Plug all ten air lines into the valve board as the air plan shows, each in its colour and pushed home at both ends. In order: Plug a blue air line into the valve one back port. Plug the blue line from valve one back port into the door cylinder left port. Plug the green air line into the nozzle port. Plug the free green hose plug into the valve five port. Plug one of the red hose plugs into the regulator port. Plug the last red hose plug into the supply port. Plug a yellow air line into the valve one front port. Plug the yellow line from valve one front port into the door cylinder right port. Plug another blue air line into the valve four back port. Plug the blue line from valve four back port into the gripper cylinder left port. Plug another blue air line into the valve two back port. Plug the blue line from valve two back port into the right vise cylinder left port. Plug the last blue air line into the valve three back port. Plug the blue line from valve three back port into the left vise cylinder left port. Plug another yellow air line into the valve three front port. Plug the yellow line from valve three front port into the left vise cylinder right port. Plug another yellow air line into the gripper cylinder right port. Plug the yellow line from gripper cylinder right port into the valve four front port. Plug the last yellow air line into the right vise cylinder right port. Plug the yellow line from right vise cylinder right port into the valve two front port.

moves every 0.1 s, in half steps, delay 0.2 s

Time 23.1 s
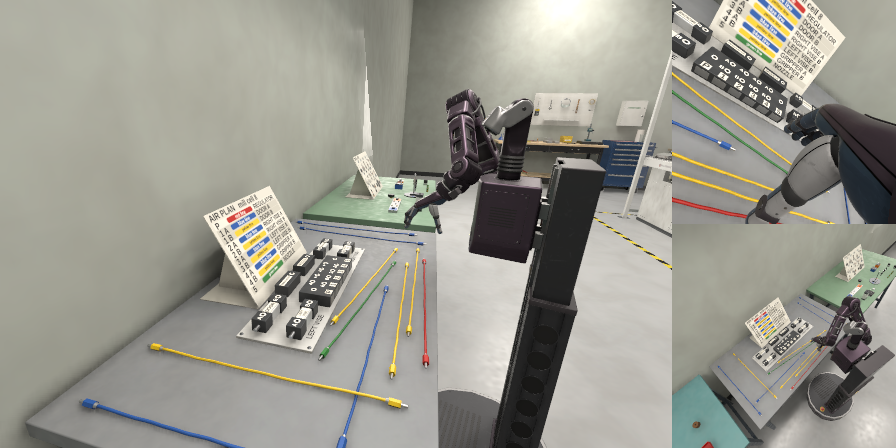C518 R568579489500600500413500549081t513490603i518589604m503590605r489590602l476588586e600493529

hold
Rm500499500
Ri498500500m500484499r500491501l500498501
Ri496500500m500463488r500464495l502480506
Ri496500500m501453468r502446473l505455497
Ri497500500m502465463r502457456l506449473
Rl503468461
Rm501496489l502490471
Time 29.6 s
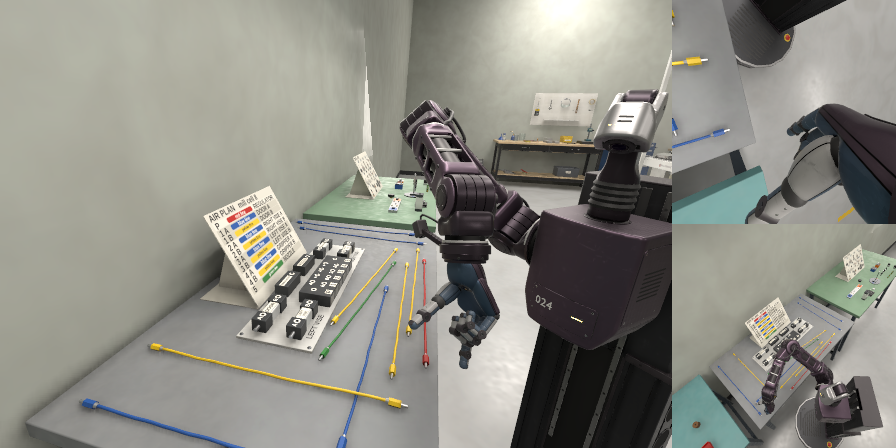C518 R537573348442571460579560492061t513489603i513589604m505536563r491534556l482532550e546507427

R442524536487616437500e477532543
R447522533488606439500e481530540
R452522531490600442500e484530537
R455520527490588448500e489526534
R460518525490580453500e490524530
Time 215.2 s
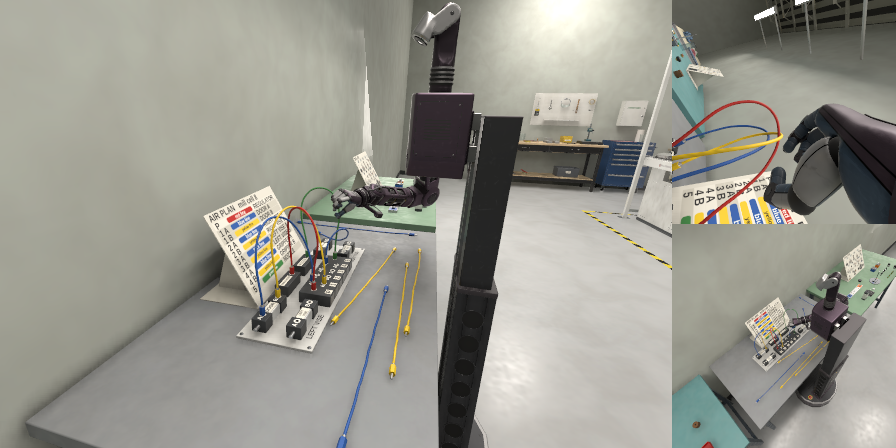C518 R501576505429557459481428433010t514524590i514555591m505537562r492534556l482533550e590572576

R510530520510500476500e503494509
R506518513507500485500
hold
hold
hold
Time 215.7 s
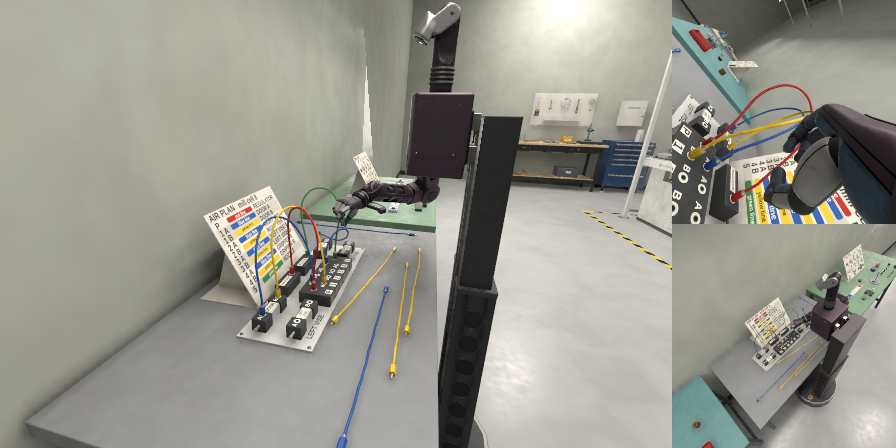C518 R505586511447577464466442426010t514524590i514555591m505537562r492534556l482533550e591570579

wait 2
R510510509503496497500
R520524523508490496500
R536540545513480494500
R545550563518474491500
R549554581525472487500
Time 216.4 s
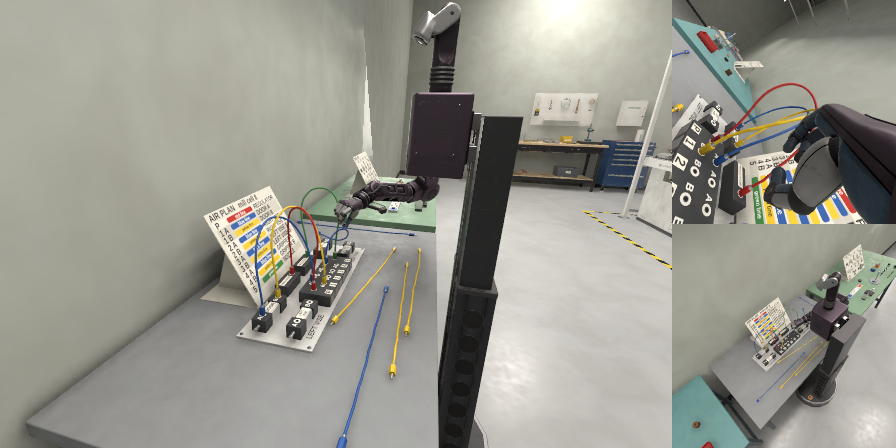C518 R507588513449579464467444424010t514524590i514555591m505537562r492534556l482533550e592568582

R545548588528474486500
R538540597530478485500
R528532602531484483500
R517522609532490481500
R505516613529496482500
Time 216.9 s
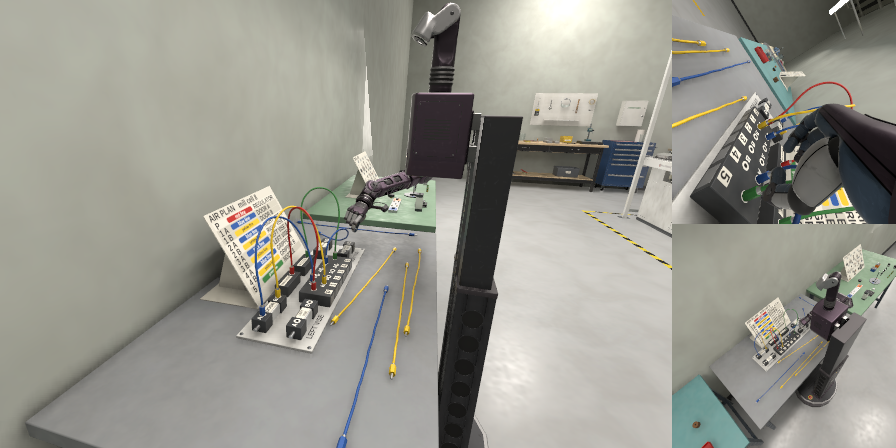C518 R519600533464589472480463409010t514524590i514555591m505537562r492534556l482533550e592553599

R492512613524504485500
R481510614517512487500
R469508612509520490500
R458508608504528495500
R449512603503534499500
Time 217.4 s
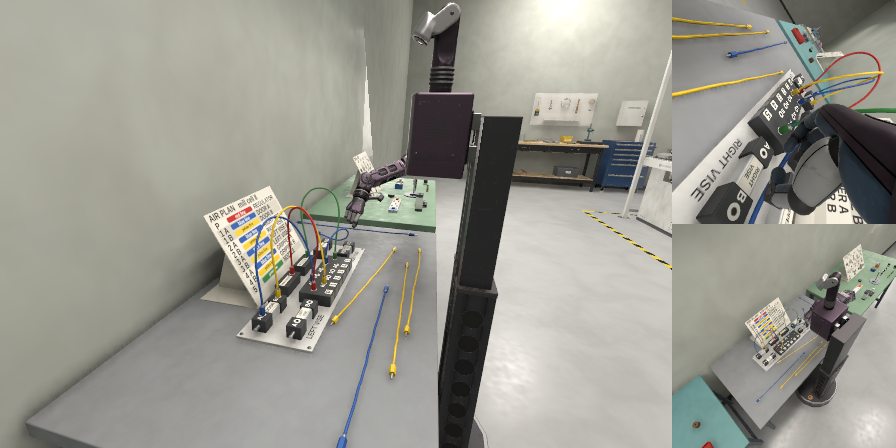C518 R520605562477597491478486403010t514524590i514555591m505537562r492534556l482533550e591542607

R443516601504538501500
R440522598507540504500
R438530593511538506500
R435534590515536507500
R434538586517536506500
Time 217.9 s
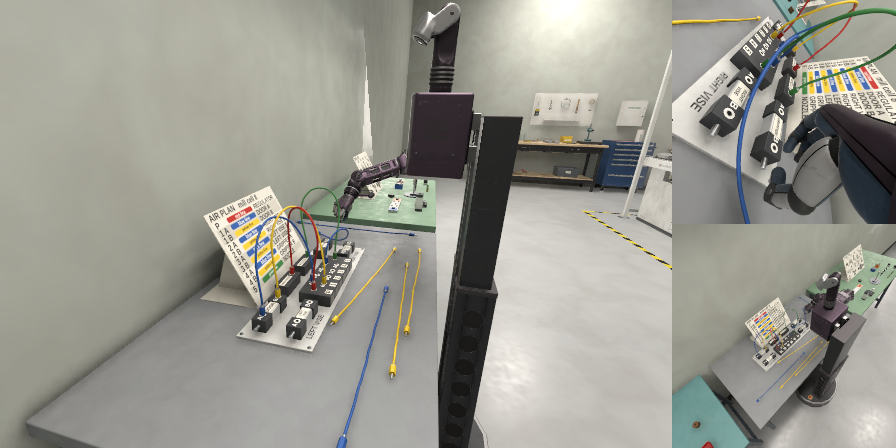C518 R508608588477597500452489413010t514524590i514555591m505537562r492534556l482533550e587542608

R435540584519536506500
R436542578519534506500
R439542570521532507500
R441540563520530504500
R455530546516524503500
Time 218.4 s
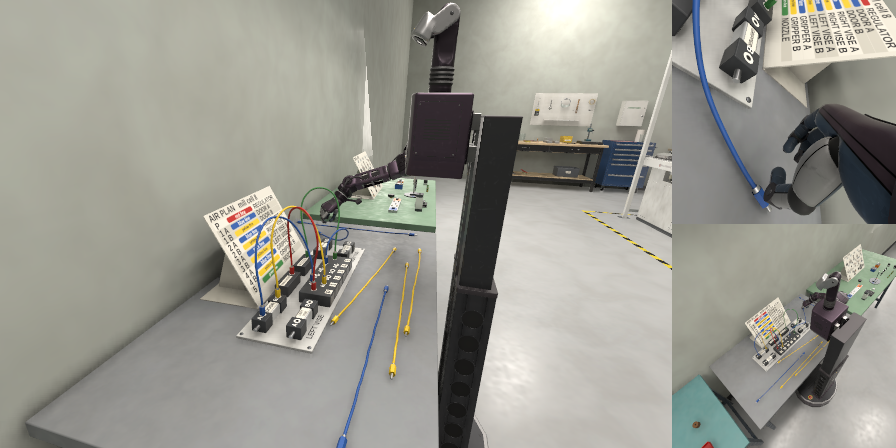C518 R492617610476595518429495430010t514524590i514555591m505537562r492534556l482533550e575549603

R467520531511516504500
R483510513508508503500
hold
R501500498
hold
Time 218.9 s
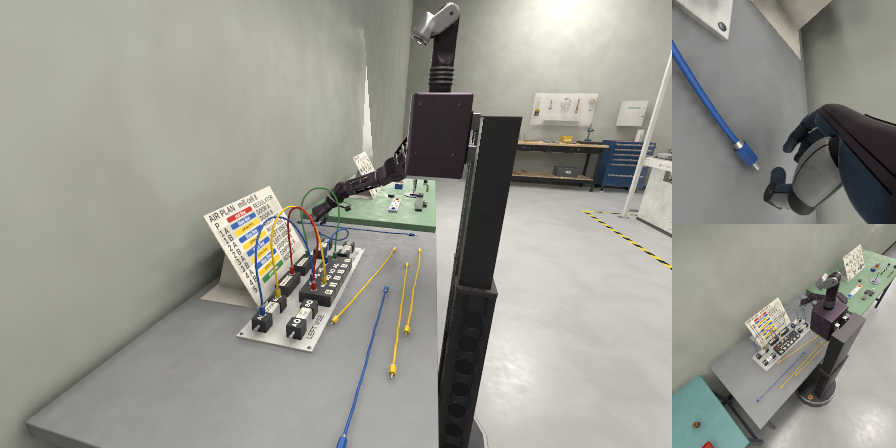C518 R482624622477592532418500443010t514524590i514555591m505537562r492534556l482533550e564553598

hold
R506506489
R513516481502498501500
R520530471
R523536470502498501500
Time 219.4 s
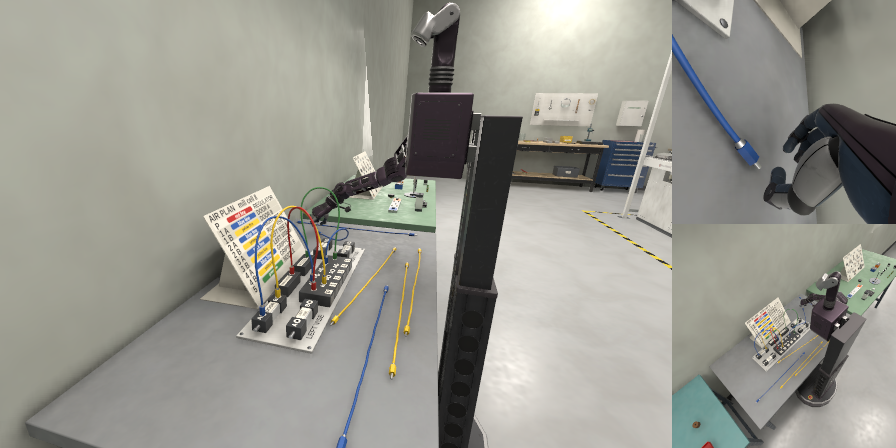C518 R482625621477592533418500443010t514524590i514555591m505537562r492534556l482533550e564554598

R517538474500498500500
R509532484
R505520491
R502510494
hold
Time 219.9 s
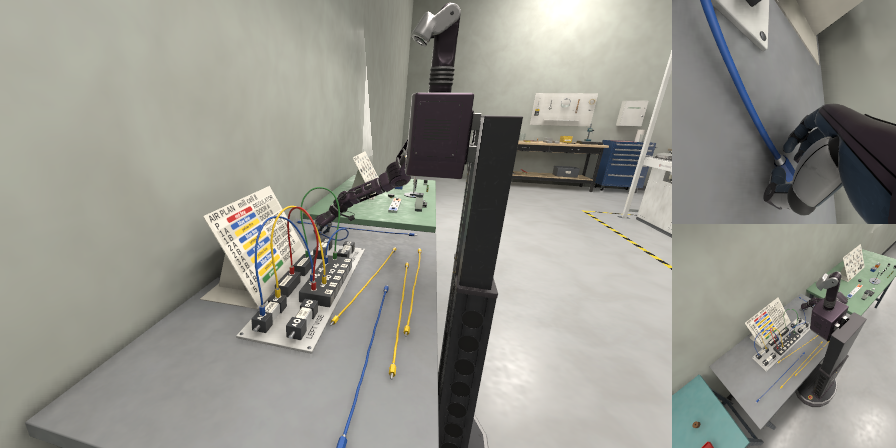C518 R486633616476591533419500442010t514524590i514555591m505537562r492534556l482533550e566558595

R501502498
hold
Rt500504500i500496501
hold
Ri500496500
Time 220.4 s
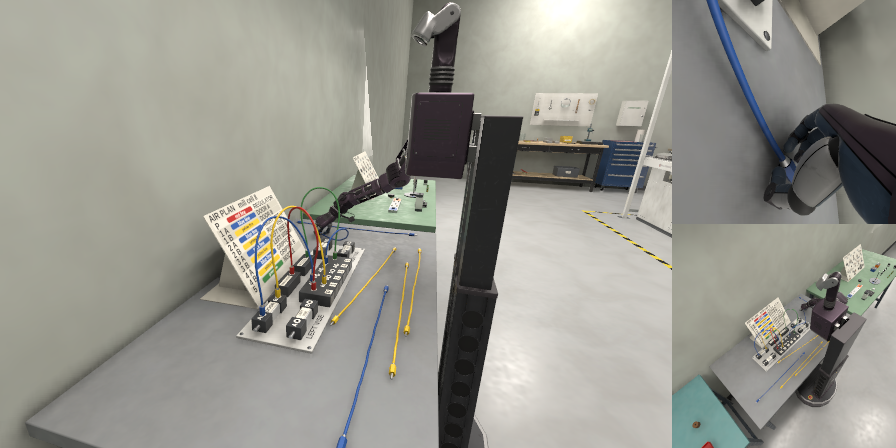C518 R486634616476591533419500442010t514524590i515555591m505537562r492534556l482533550e566558594

Rt500502500i500495500
Rt500502500
Ri500496501
Rt500496500i500496501
Ri500496501
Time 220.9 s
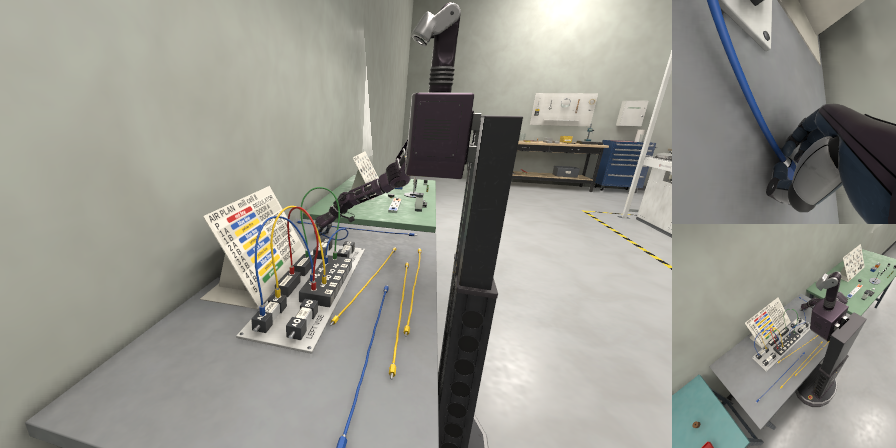C518 R486634616476591533419500442002t514528590i515549591m505536562r492534556l482533550e566558594

Ri500495500
Rt500499500i500496500
Rt501504499i501498499r500500499
R503502499t501509497i501495497m500500497r500500498l500500498
Rt501511495i501493495r500500497
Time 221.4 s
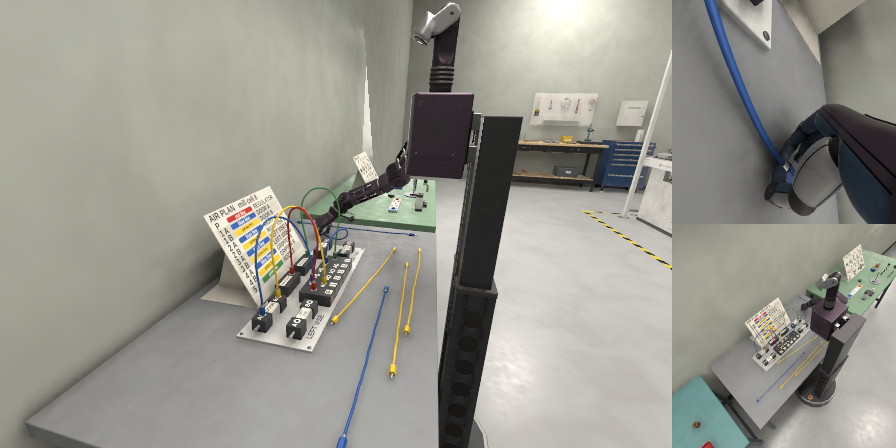C518 R486634616476591533419500442003t514525590i516544591m505536562r492534556l482533550e566558594

Rt501511495i501492495l501500498
R503502497500498500500t501510496i500492496m500500497r500500498l501500498
Rr500500498
R501502498m500500497r500500498l500500498
Ri500492496m500500497r500500498l500500498
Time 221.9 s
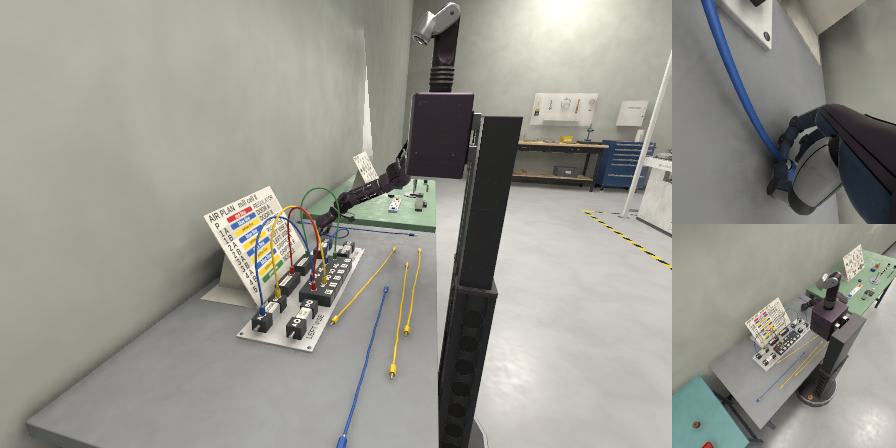C518 R487634616476591533419500442000t514528589i518543590m505537558r492534552l483533547e566558594

Rt501510496r500500498
Rm500500498r500500498l500501498
hold
hold
R499498497i502491495m500501499r500501499l500501499
R499490497t502517491i503486490
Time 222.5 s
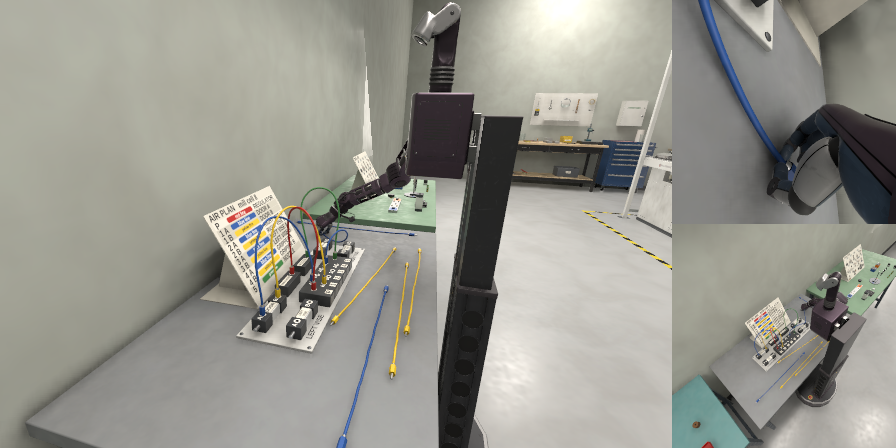C518 R487634616476591533419500441000t514528590i516543591m505537554r492533549l482534544e566558594

R499474497498502499500t503520488i504483487
R499456496492504497500t502517491i503486490r499501499
R499438489483506494500t502512495i502489494m500500499l500501499
R499426485473510491500t502513494i502488493
R499418483468512489500t502514493r500501499
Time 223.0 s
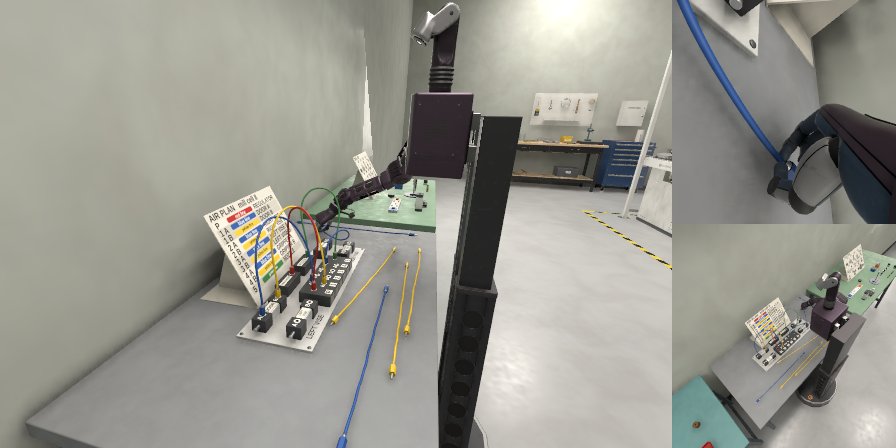C518 R486629615477593530418499443000t514529590i516543591m505538553r492535548l482535543e568556597

R498418480462514487500t503517491i503485490
R498416480460514487500t503519489i504483487
R498418480460516487500t503521487i504482485
R499422479462514487500t504523485i505480483
R499430472461514489500t505525482i506479480
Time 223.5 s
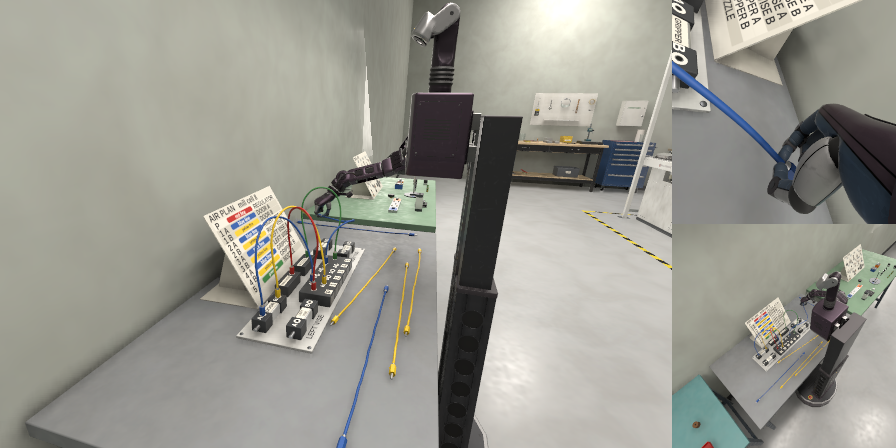C518 R486609611489599504412492453000t514529591i516543592m505538552r492536547l482536542e571547604

R499448458459514489500
R500468443460516487500
R500488430460516487500t504523485i505480483
R500498422462514487500t503519488i504483487r500501500
R501502420461514489500t502516491i503486490
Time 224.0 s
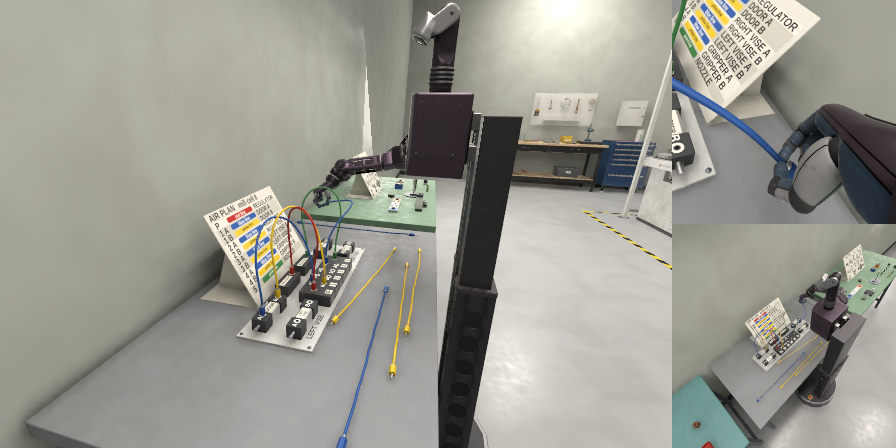C518 R486596600498596473406489469000t514529591i516543591m505538552r492536547l482536542e571542607

R502502418462514487500t502513493i502488492
R502502418462516487500
R502502418460516487500i502488492
R502508423459516489500
R502516423459514489500
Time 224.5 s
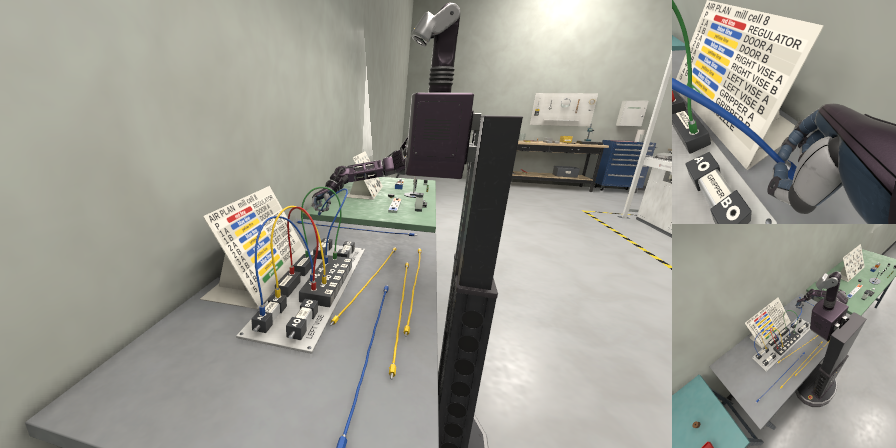C518 R487596580502583444402491484000t514529591i517543592m505538552r492537547l482536542e572546605

R502530429462514487500
R502540437464514488500
R500538454472512491500
R502530467480508496500e502534467
R502516482491504497500e502520480
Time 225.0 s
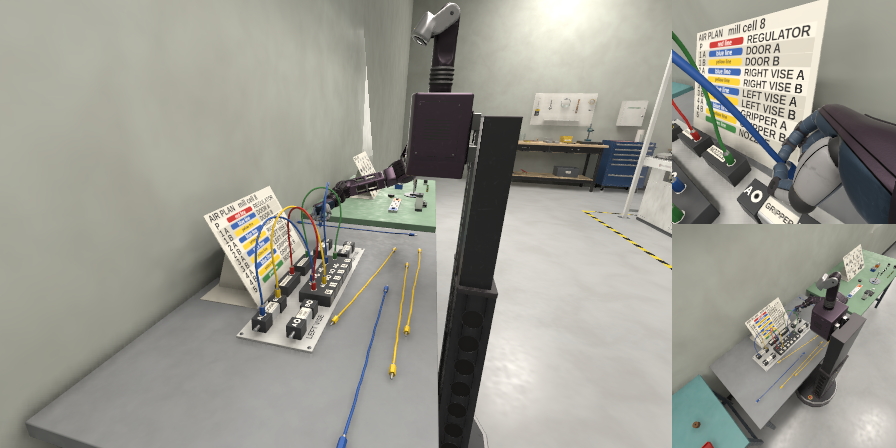C518 R487602563501560420400499498000t514529591i516543592m505538552r492537547l482536542e573555598

hold
hold
hold
hold
hold
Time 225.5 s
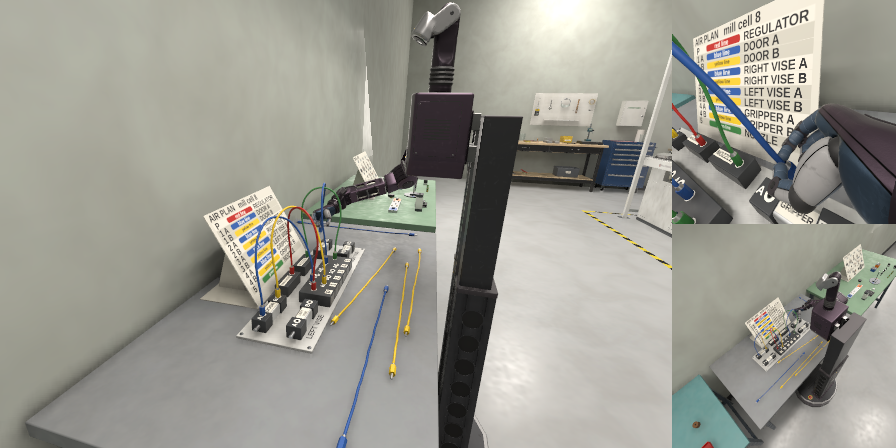C518 R487605560500555416400501501000t514529591i516543592m505538552r492537547l482536542e573559594

hold
R501504485
R501510471
R500520449
R500524437499500502500
R500528437
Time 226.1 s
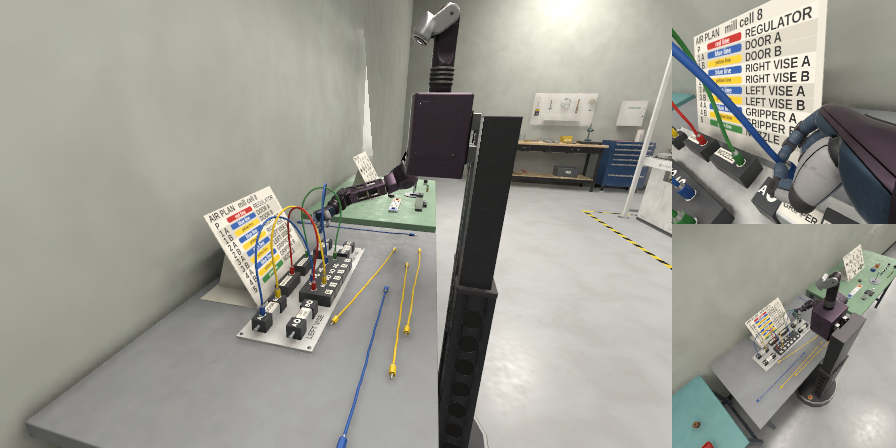C518 R488606558500555416400501501000t514529591i516543592m505538552r492537547l482536542e573560593

R502526450
R501522471
R502516486
hold
hold
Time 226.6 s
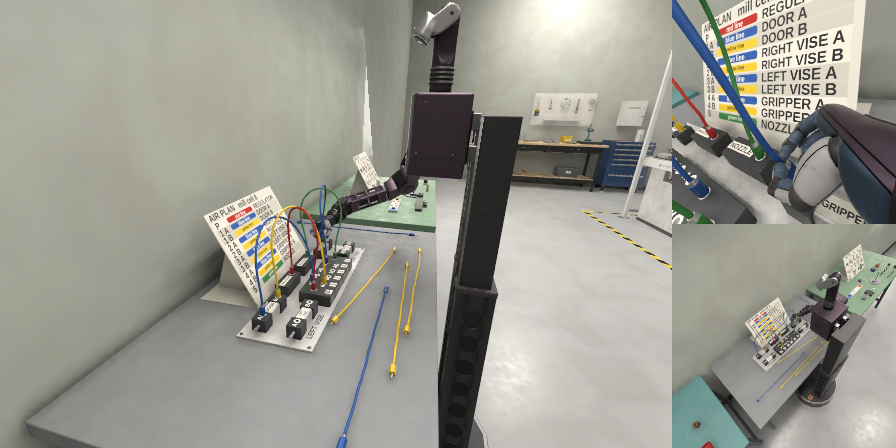C518 R488612546500554416400500500000t514529591i516543592m505538552r492537547l482536542e572564588

hold
hold
hold
R498498499
hold
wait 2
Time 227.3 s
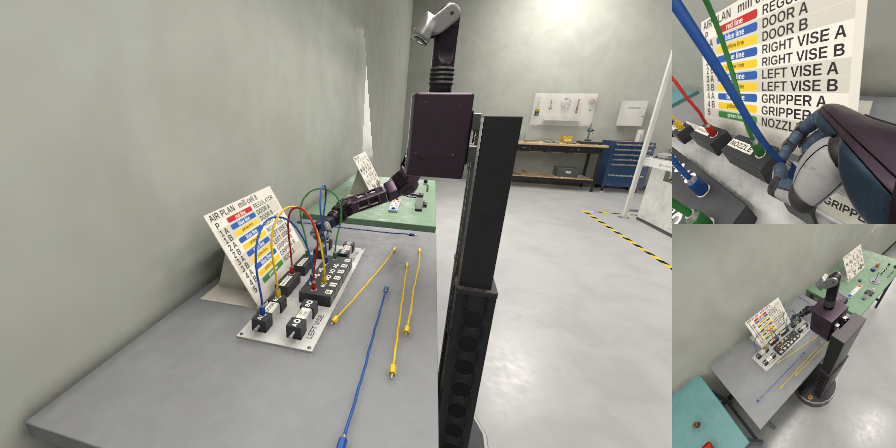C518 R488613546499554416400500501000t514529591i516543592m505538552r492537547l482536542e572565588

R501506496
R501510496
R501510498
R500506500
R499502502
R498500506t502515492i502487491
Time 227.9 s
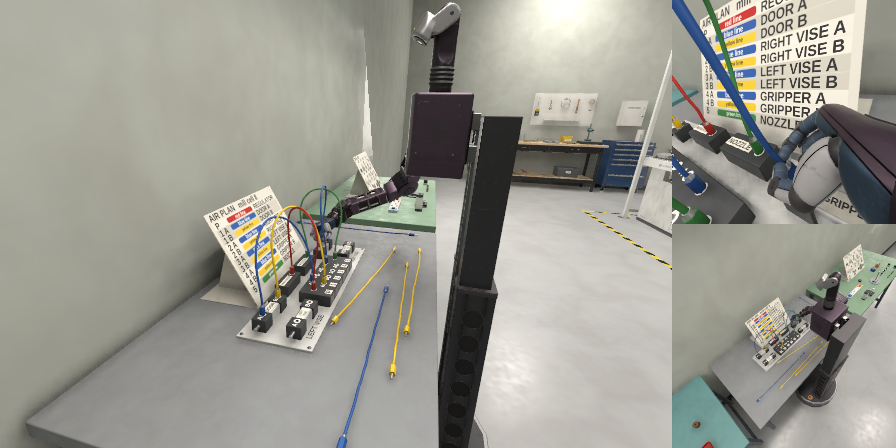C518 R488614546499554416400500501000t514529591i516543592m505538552r492537547l482536542e572565587

R499500510t503517490i503485489
R498500512t503520488i503483487
R498500514t504522486i504481484
R498502512t504524484i505480482
R499504508t504525482i505478480
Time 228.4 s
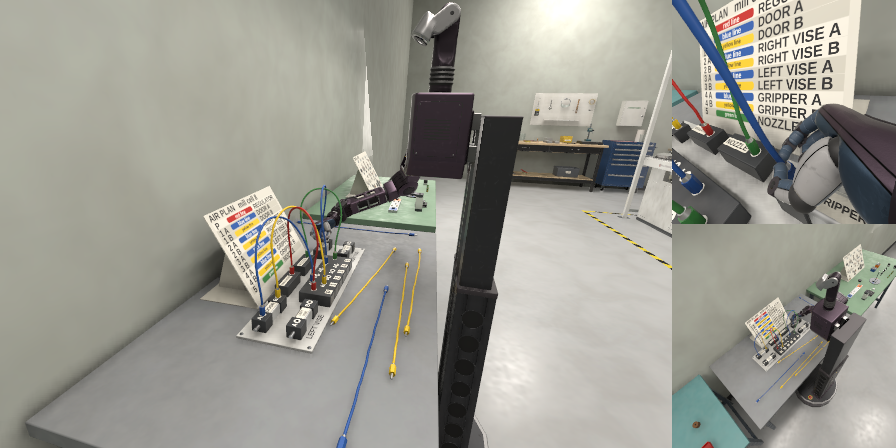C518 R487614547499554416400500500000t514529591i516543592m505538552r492537547l482536542e572565587

R499508504
hold
hold
hold
R501508503t505527480i506477478
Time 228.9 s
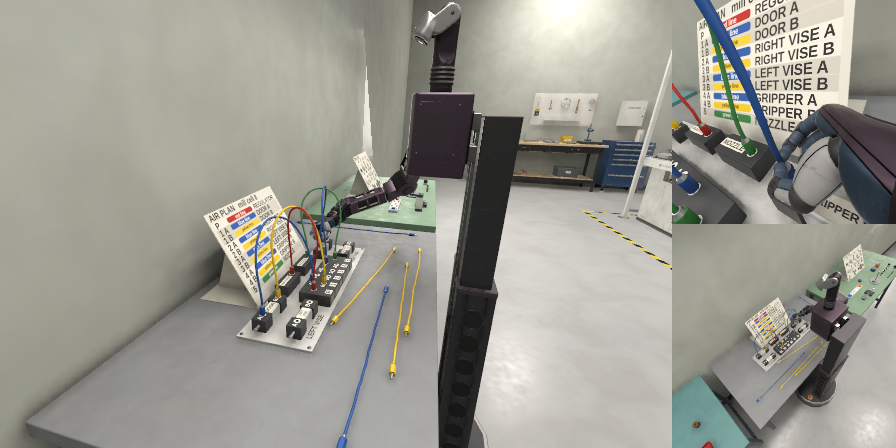C518 R487614549499554416400500500000t514529591i516543592m505538552r492537547l482536542e571565587

R503510503t505527479i506477477
R503516503
R502518501t505527479
R500522500
R502524501
R501522503i506477479
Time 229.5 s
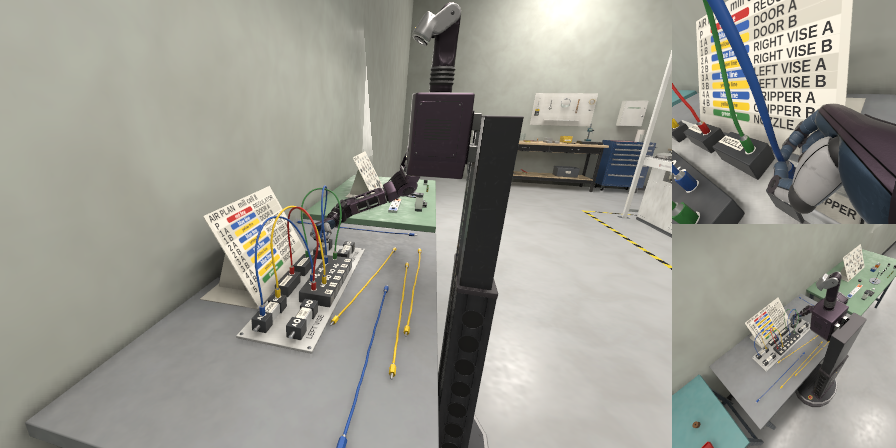C518 R488615549499554416400499501000t514530590i516543591m505538552r492537547l482536542e571566586

Rt505526481
hold
hold
R500520500
R501520498
R501522498
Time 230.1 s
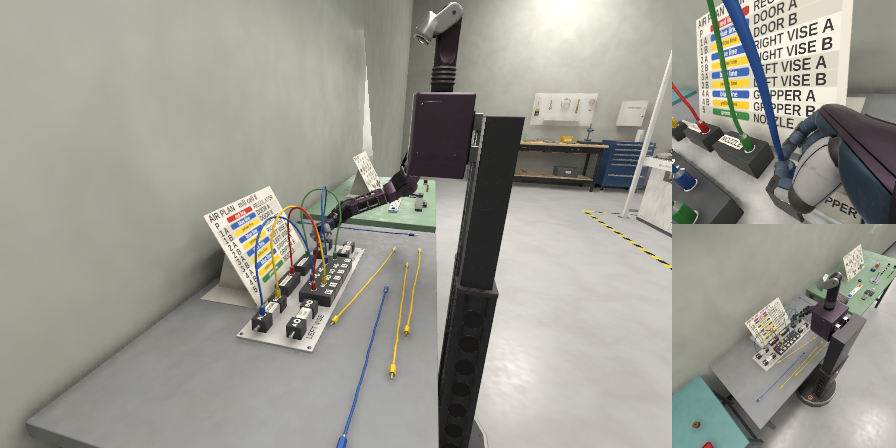C518 R487616549499554416400499501000t515530589i516543590m505538552r492537547l482536542e570566586

hold
hold
hold
R500508500i506477480l500499501
R500504500t503520488i504483488m500500502r500499501
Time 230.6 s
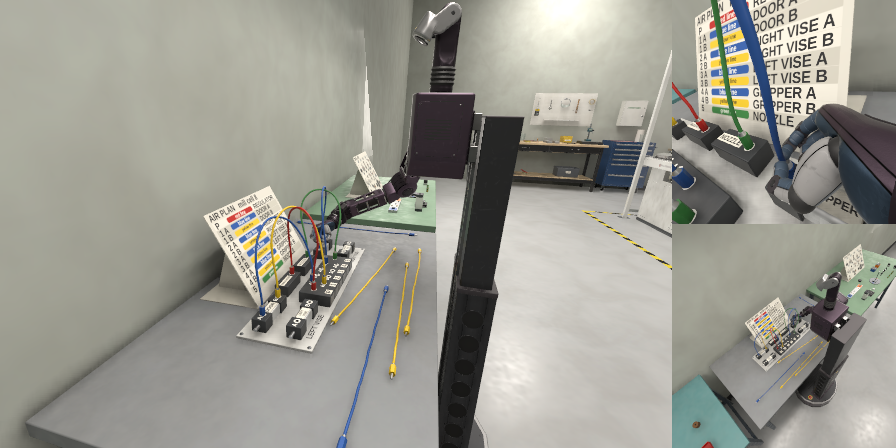C518 R487617549499554416400499501000t515530589i516543590m505538552r492537547l482536542e570566585

R500500500t501506497i500499497m500499505r500498505l501499503
R500498500t500495501i498511501m500499509r500497506l501498506
Rt500494502i498512501r500499506l500499504
R500498500t500493501i498512501
R502490507t500496500i499505500m500500502r500500502l500500501
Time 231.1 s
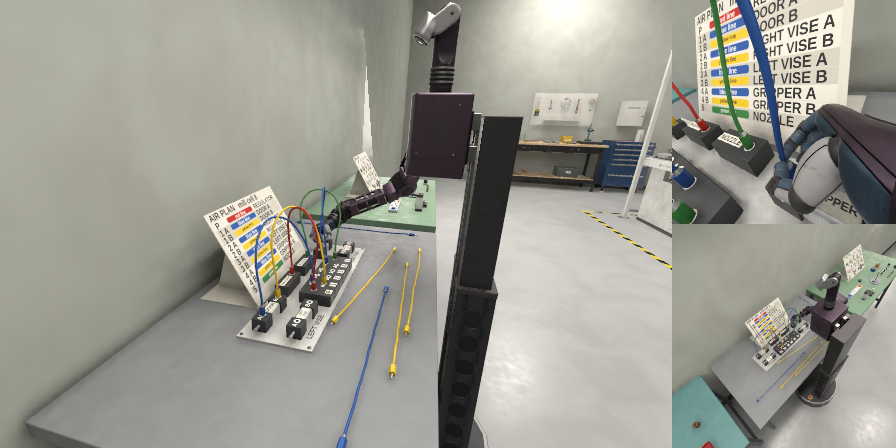C518 R488617549500555416400500500000t514529590i516546590m506536557r492534551l482534546e571566586

R507482517502502501500t500499499i500501500r500500502
R524470531504506506500i500498500l500500501
R547460543508512509500t500501500l500500501
R575454548512518515500l500500501e610466538
R596456548518524516500e632456533
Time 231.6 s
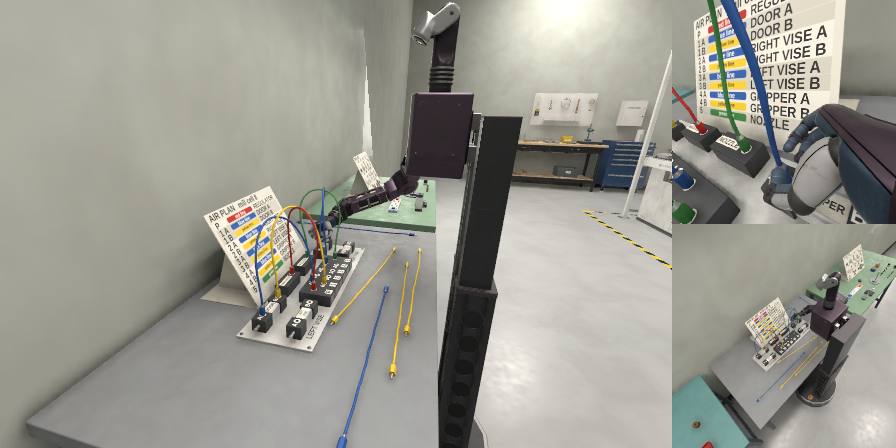C518 R489614552497556417400499502010t514523590i514556591m505536562r492534555l482533548e574564589

R607462546520526515500
R609468546522530509500l501500501
R603480546523530501500
R597488545523532493500
R586500541522532484500
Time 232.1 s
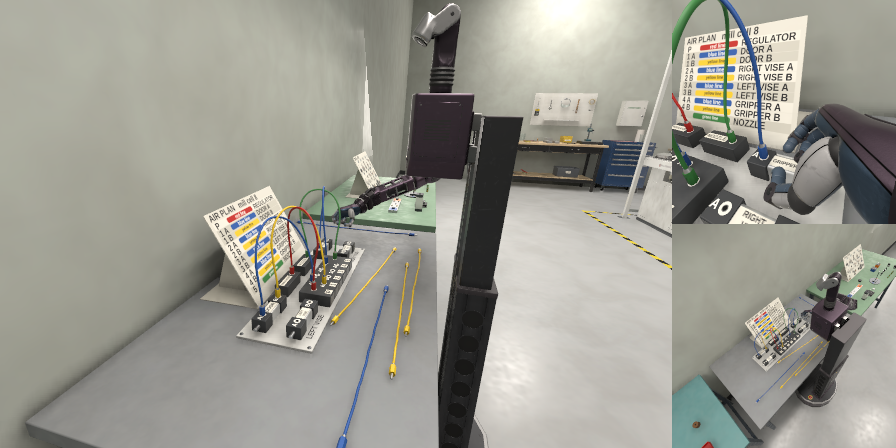C518 R510604565475566429403486521009t514524591i514555591m506536562r492534556l482533550e603551598

R573510535520530479500
R561518533516530476500
R557522531515530473500
R557522531516530471500
R558522530516530470500
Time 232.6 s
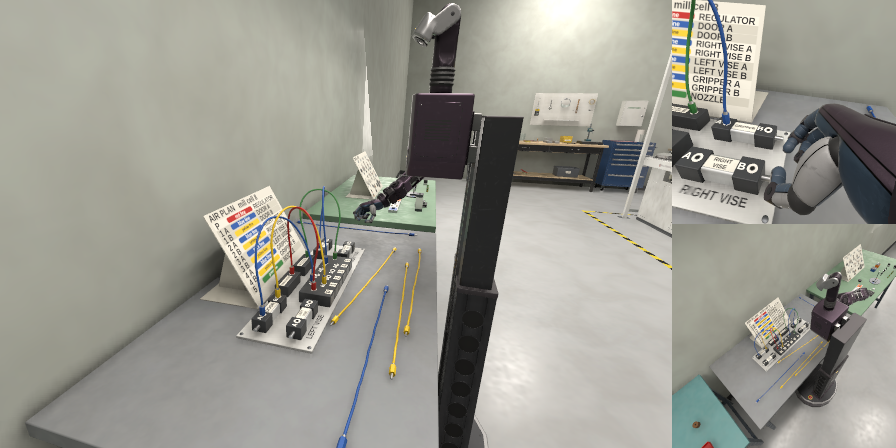C518 R530605576468580449410492543009t514524591i514555591m506536562r492534556l483533550e611528608

R558520530514530469500
R559520532514530471500
R560518535513530473500
R561514533513532473500
R563512533511534474500
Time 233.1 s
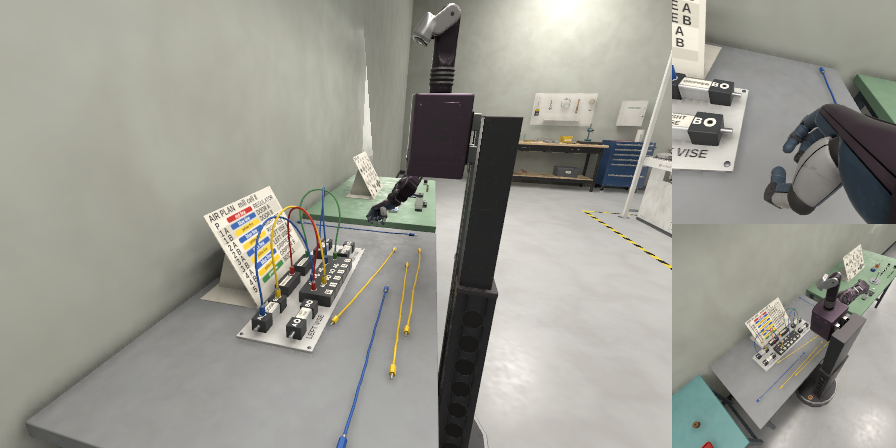C518 R545610585478592467424506565009t514524591i514555591m506536562r492534556l483533550e606519612

R565510534511534474500
R568508537510534476500
R568506537510536476500
R569506540509538478500
R567508539509538478500
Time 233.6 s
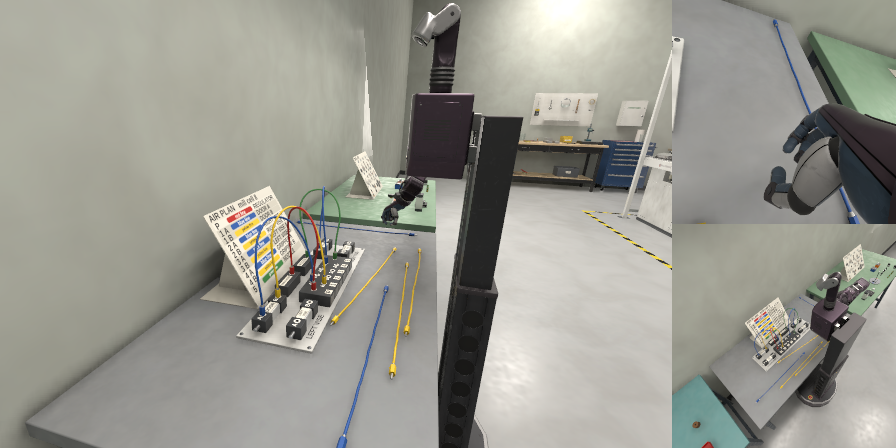C518 R561613594491597479447513584009t514524591i514555591m506536562r492534556l483533550e604514614

R563510540509538480500
R561510539508538482500
R557512538510538482500
R555514537512538483500
R553518538512538483500
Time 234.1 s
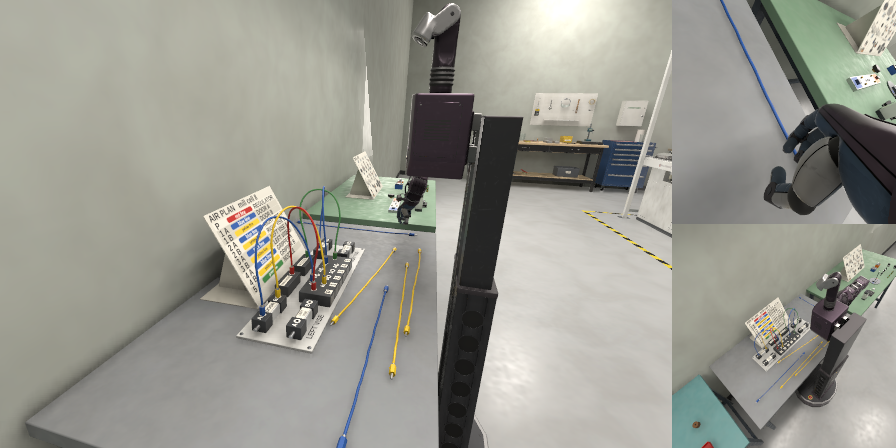C518 R578615604503599487478513597009t514524591i514555591m506536562r492534556l482533550e603512615

R551520538511538485500
R546520538511540485500
R541520535511538487500
R531516527509530490500
R522512518506520494500
